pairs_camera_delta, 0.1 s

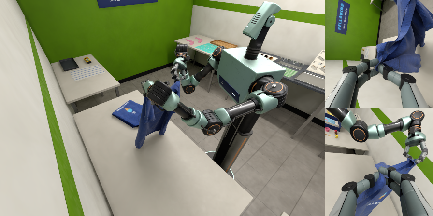R 92 -166 870, -16 91 -39, -80 -35 -49, 0, tips 0 -5 142, 12 7 144, -12 8 144. L -75 -91 742, -27 -17 95, 39 88 27, 0, tips 0 4 141, 12 -8 145, -12 -6 144. Base. Camera 1895, 0 -75 -67

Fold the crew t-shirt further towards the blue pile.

R: position x=+1 y=+0 z=+0 thumb thumb_x=+0 thumb_y=+20 thumb_z=-12 index index_x=+0 index_y=-18 index_z=-9 middle middle_x=+0 middle_y=-17 middle_z=-8 | L: position x=+1 y=-1 z=+0 rotation rx=+0.0 ry=-0.1 rz=+0.1 thumb thumb_x=+0 thumb_y=-19 thumb_z=-12 index index_x=+0 index_y=+19 index_z=-9 middle middle_x=+0 middle_y=+17 middle_z=-8 | base forward=-39 left=+41 turn_left=+3.7
